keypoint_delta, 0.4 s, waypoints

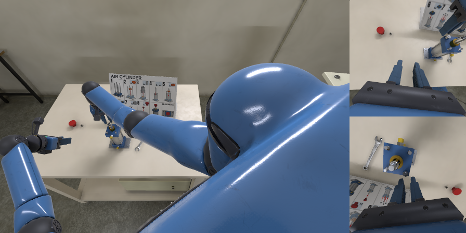R -366 708 526, 0 100 0, -93 0 -36, 18. L -521 670 380, 9 82 56, 99 0 -16, 30. Base. Head -48 52. Camera 877, 0 79 61, 100 0 0

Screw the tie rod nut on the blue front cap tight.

R484500480476500523528500477 L500499498 B500500500 E500500
